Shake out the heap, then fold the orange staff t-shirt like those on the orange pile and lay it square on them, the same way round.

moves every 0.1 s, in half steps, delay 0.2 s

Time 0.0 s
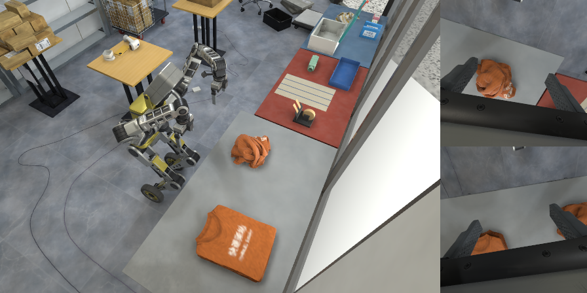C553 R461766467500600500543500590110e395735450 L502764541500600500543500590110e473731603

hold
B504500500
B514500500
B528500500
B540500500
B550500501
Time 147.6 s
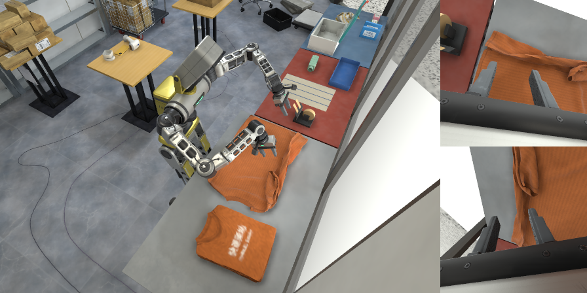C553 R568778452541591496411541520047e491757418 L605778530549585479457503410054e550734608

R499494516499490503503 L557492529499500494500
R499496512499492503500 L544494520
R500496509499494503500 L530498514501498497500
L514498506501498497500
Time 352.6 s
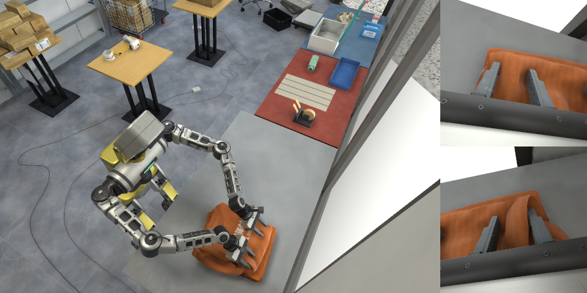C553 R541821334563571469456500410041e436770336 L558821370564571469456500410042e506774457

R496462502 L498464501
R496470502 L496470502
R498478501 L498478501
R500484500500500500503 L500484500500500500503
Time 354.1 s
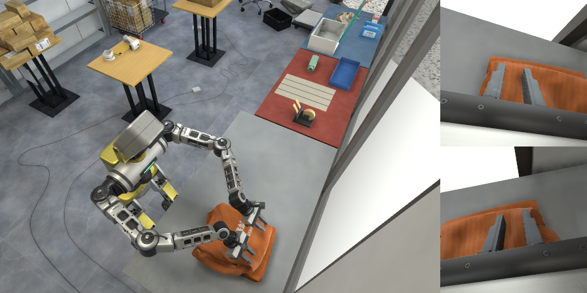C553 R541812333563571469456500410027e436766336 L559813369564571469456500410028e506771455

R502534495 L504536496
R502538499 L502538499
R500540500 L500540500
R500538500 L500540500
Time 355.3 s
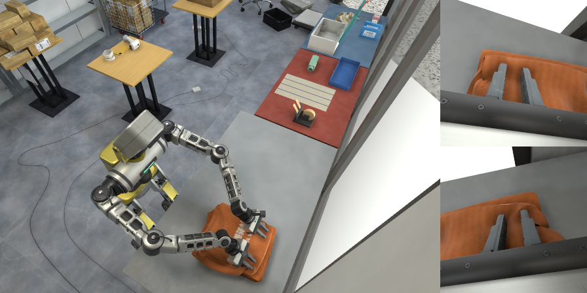C553 R543828331564571469456500410024e438774339 L561828367564570469456500410024e504778451

R500468500 L498470501
R494468501 L493466504
R487472505500500500503 L486470507500500500503
R473474509 L471474513
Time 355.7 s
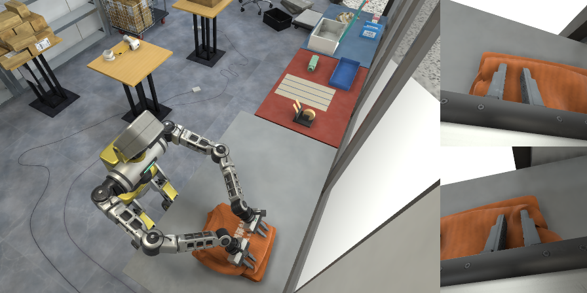C553 R542823332563571469456500410023e437770337 L561823367564571469456500410024e505776453

R459476516 L460474518
R454482516 L456480520e511480530
R461488515 L460486518
R478496509 L474496511
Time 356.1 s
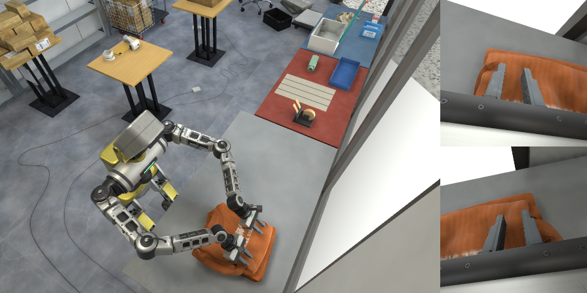C553 R535817334563571469456500410026e431766331 L554817370564570469456500410027e507772459

R491506505 L488508504
R498522501 L498524501
R500536500 L500534500
R500540500 L500540500
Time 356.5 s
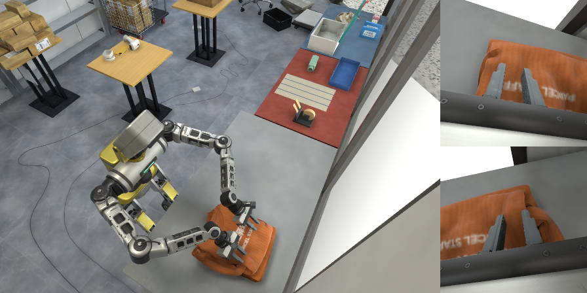C553 R531817336563571469456500410026e429766329 L549817372564571469456500410027e508772461

R500538500 L500542500
R500532500 L500536500
R500526500 L500526500
R500516500 L500516500
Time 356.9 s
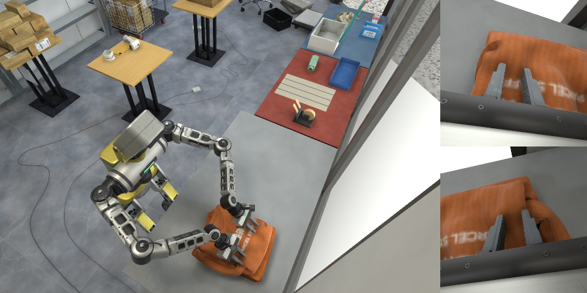C553 R531825336563571469456500410026e430771330 L549826372564571469456500410027e507777460

hold
hold
hold
R500496500 L500498500
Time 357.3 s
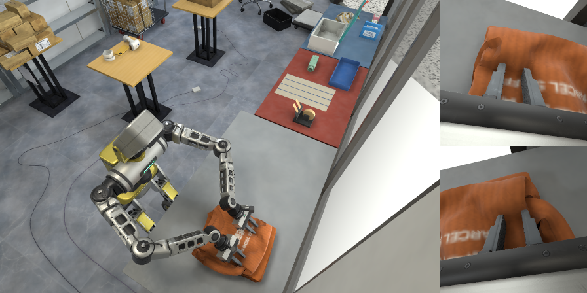C553 R531827336564571469456500410026e430772330 L549828372564570469456500410027e507777460

R498484501 L500488500
R499470503 L501474502
R498460501500500500503 L498462501501500502503
R492458502503500505500e496468497 L492458502503500505500e502490499
R486460503505500511503 L487460505505500511505e503472501
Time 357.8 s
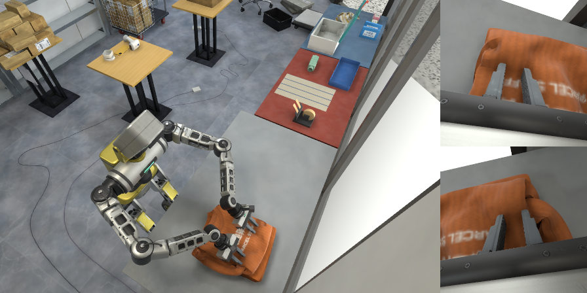C553 R531823336563571469456500410028e429769329 L549824372564571469456500410028e507775461

R477462503505500515500 L479464508507500514500
R468466503507500519503 L471466508508500516505
R459468503510500520500 L462470508510500520500
R452472502509500518500 L455474509510500520503
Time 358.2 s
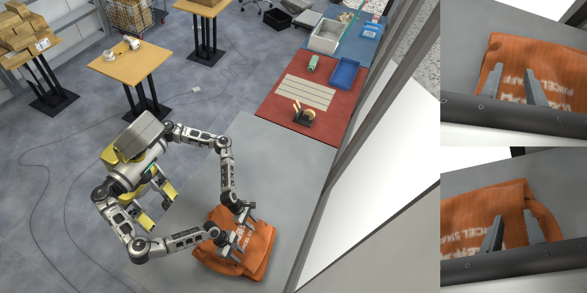C553 R527814337557577472456499410036e427762328 L545815374557577473456501410040e508769461

R451478500508500516500 L455478509508500516500
R455484500507500514503 L460484509507500514500
R464490500505500511500 L468490507505500511500
R475494499504500507500 L476492506504498507500
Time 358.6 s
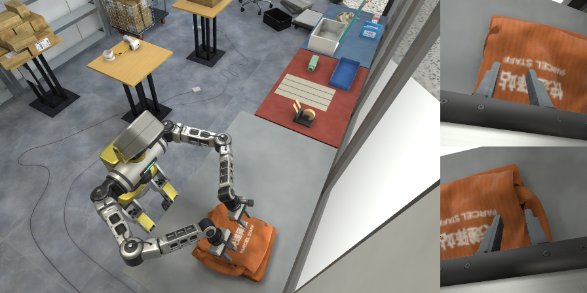C553 R516808337546586477456500410039e422758324 L535810376546586478456501410043e508765460

R487496500 L487496502
L496500500
hold
hold
